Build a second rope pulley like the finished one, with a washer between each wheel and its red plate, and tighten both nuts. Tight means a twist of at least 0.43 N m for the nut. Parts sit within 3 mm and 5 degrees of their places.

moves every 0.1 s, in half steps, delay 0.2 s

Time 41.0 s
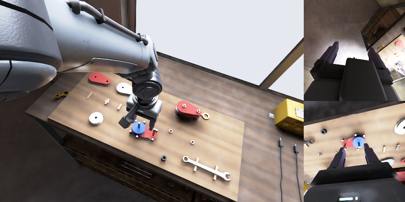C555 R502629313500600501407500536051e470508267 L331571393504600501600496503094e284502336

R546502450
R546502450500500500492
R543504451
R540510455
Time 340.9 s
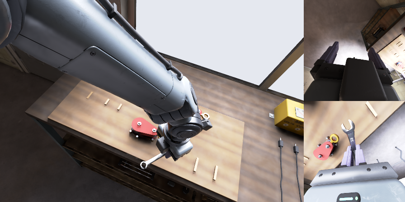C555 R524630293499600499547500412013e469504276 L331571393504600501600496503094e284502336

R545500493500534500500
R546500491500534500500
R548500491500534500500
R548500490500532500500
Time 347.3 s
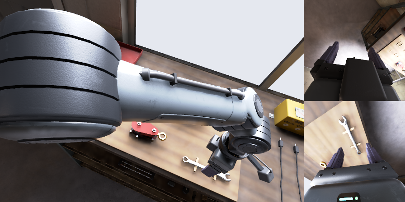C555 R552626285500600500437500422082e478523271 L331571393504600501600496503094e284502336

R438474509500534500500
R438474509501534502500
R440476507501534502500
R442478508500532502500
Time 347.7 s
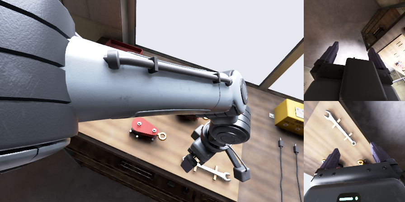C555 R538620287500600501419500442094e473513262 L331571393504600501600496503094e284502336

R445478507500528502500e478472474
R449480506500526500500
R455482505500524500500
R462484505500522502500
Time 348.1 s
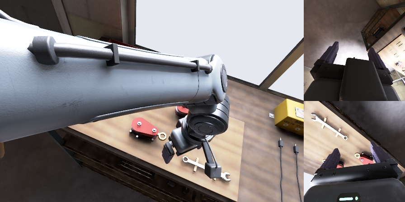C555 R526615289500600501408500461094e468507255 L331571393504600501600496503094e284502336

R468486504500518502500
R475490502500514500500
R487496503500508500500
hold
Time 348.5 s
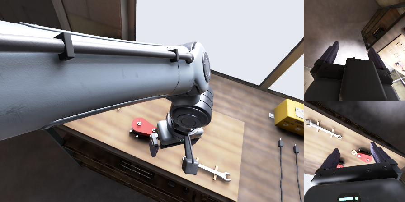C555 R518612289500600501403500475094e465505250 L331571393504600501600496503094e284502336

R500500500
hold
hold
hold
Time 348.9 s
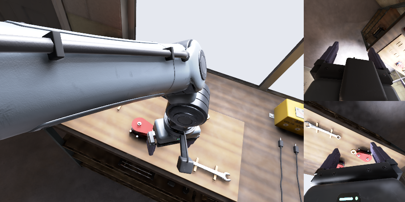C555 R518612289500600500403500476094e465505250 L331571393504600501600496503094e284502336

hold
hold
hold
hold
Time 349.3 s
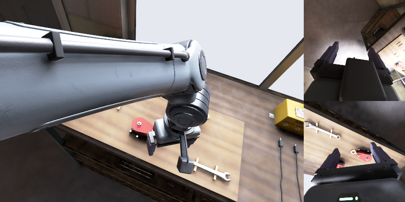C555 R518612290500600500403500476094e465505250 L331571393504600501600496503094e284502336

hold
hold
hold
hold
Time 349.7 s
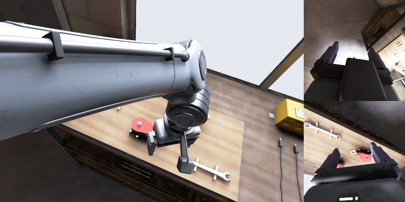C555 R518612290500600500403500476094e465505250 L331571393504600501600496503094e284502336

done
